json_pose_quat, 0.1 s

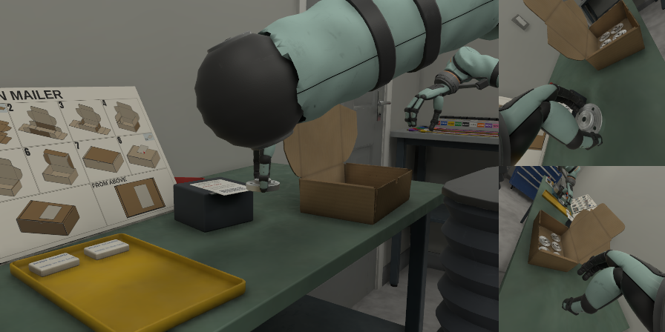R 438 -398 167, 9 18 -98, 45 87 21, 44, tips 13 11 105, 18 68 105, 4 67 105. L 422 205 111, -1 1 -100, -71 70 1, 48, tips 13 -9 105, 18 -69 105, 4 -69 105. Base. Camera -114 760 276, 70 -69 -18, -70 -71 0
{"right": {"position": [0.438, -0.398, 0.167], "rotation": [0.024, 0.234, 0.967, 0.101], "gripper": 0.044, "thumb": [0.013, 0.011, 0.105], "index": [0.018, 0.068, 0.105], "middle": [0.004, 0.067, 0.105]}, "left": {"position": [0.422, 0.205, 0.111], "rotation": [0.001, 0.386, -0.923, -0.005], "gripper": 0.048, "thumb": [0.013, -0.009, 0.105], "index": [0.018, -0.069, 0.105], "middle": [0.004, -0.069, 0.105]}, "base": [0.000, 0.000, 0.000]}

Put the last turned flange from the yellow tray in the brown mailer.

{"right": {"rotation": [0.024, 0.234, 0.967, 0.102]}, "left": {"position": [0.421, 0.144, 0.114], "rotation": [-0.001, 0.398, -0.918, -0.002], "gripper": 0.033, "thumb": [0.016, -0.045, 0.095], "index": [0.017, -0.046, 0.101], "middle": [0.004, -0.056, 0.102]}}
